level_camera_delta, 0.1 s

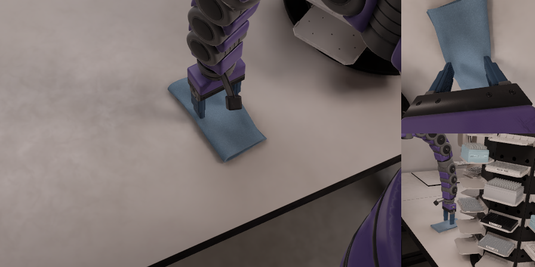R 93 1094 711, 7 100 3, -86 8 -50, 65. Camera 1131, 5 86 50, 100 -6 0

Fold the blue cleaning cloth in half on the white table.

R498462500499500503500
